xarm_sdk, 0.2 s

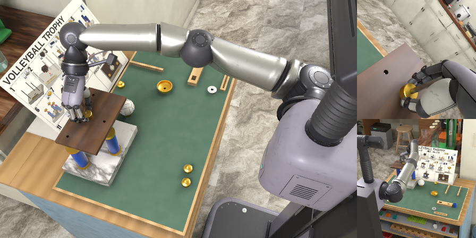R 599 18 213, -6 -2 -100, -7 100 -2, 20, tips 13 23 104, 20 55 105, 5 55 105, -9 37 47. Base. Camera 207 372 866, 19 -53 -83, -94 -33 -1
arm.set_servo_cartesian([598.9, 18.4, 213.1, -179.1, -3.6, -176.2])
arm.set_gripper_position(210)
arm.move_thumb(12.8, 22.7, 104.1)
arm.move_index(20.5, 55.5, 105.0)
arm.move_middle(4.8, 55.0, 105.0)
arm.move_ring(-8.6, 36.5, 47.1)
base.move(0.0, 0.0, 0.0)

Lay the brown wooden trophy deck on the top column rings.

arm.set_servo_cartesian([597.6, 18.4, 210.2, -179.2, -4.2, -176.7])
arm.set_gripper_position(51)
arm.move_thumb(15.6, 50.9, 93.0)
arm.move_index(17.6, 39.3, 99.0)
arm.move_middle(4.1, 40.2, 98.2)
arm.move_ring(-8.6, 36.6, 47.1)
base.move(0.0, 0.1, 0.0)
